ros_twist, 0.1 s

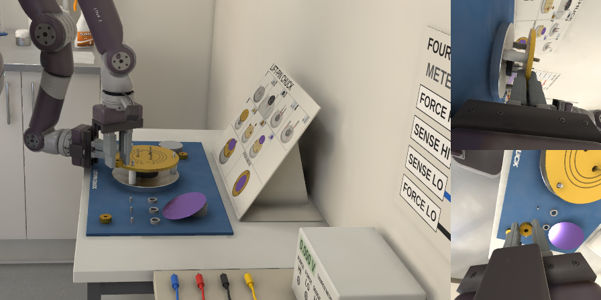R 409 -143 114, 1 0 -100, 88 47 1, 24. L 421 26 64, 89 -46 0, 0 0 100, 8. Base. Camera 384 -1461 642, 18 92 -35, 98 -16 8

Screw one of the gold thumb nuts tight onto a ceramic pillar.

right_twist: {linear: {x: 0.000, y: 0.000, z: 0.000}, angular: {x: 0.00, y: 0.00, z: 0.00}}
right_gripper: {position: 0.017}
left_twist: {linear: {x: 0.000, y: 0.000, z: 0.000}, angular: {x: 0.00, y: 0.00, z: 0.00}}
left_gripper: {position: 0.023}
cmd_vel: {linear: {x: 0.000, y: 0.000}, angular: {z: 0.00}}
